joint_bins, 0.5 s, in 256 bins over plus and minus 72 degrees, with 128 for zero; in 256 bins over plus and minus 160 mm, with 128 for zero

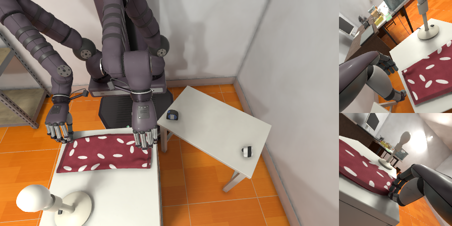R joints 69 14 81 141 38 -41 -58, 532 -207 706, 48 0 -88, 88 0 48, 0, tips 17 34 140, 22 49 142, 5 45 140, -13 44 136, -28 46 120. L joints 103 -41 106 99 21 38 -1, 594 107 815, -6 0 -100, -100 1 6, 60, tips 15 -4 139, 21 -79 140, 4 -80 140, -12 -80 136, -28 -83 120. Torso joints 231. Camera 909 170 1381, -57 6 -82, 9 100 1

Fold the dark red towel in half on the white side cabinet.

130 125 130 128 128 130 130 98 126 90 137 130 156 133 128 149 130 129 144 127 129 143 127 128 128 128 128 128 128 128 135 128 128 128 128 128 128 128 128 128 128 128 128 128 128 128 128
